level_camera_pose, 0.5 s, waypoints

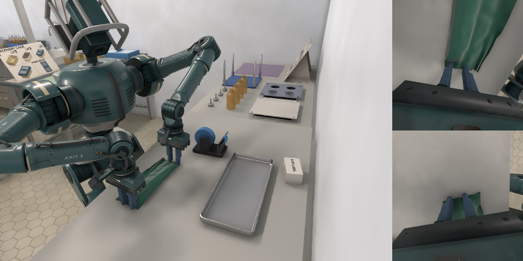R -230 545 567, -8 100 4, -87 -9 49, 24. L -109 544 782, -7 100 4, -87 -8 48, 24. Base. Camera 1440, -2 48 88, 100 5 0
R442636392492600504413491549024 L473636446493600504413492548024 B500500500

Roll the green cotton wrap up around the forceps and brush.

R442637392493600504413492549019 L473637446493600503413492548019
